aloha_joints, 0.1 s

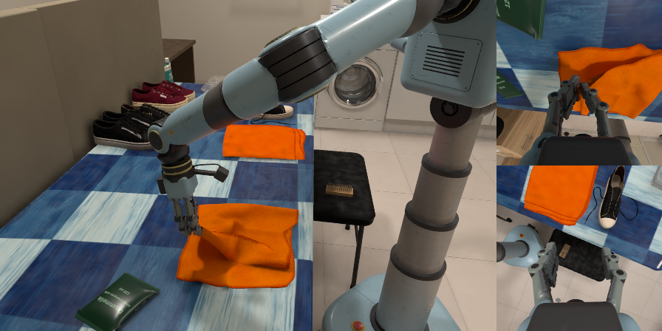R joints 47 5 74 29 -108 -61, 620 -190 1049, 18 39 -90, 94 -35 3, 75. L joints -30 76 75 86 -68 28, 211 664 847, -18 -7 -98, 70 -71 -7, 1. Torso joints 533. Camera -406 968 1391, 70 -52 -49, -59 -81 1
[-0.517, 1.322, 1.316, 1.496, -1.186, 0.483, 0.01, 0.820, 0.087, 1.297, 0.504, -1.893, -1.067, 0.72, 0.533]

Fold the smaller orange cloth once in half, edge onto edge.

[-0.565, 1.307, 1.281, 1.527, -1.063, 0.574, 0.00, 0.820, 0.087, 1.298, 0.504, -1.893, -1.067, 0.72, 0.533]
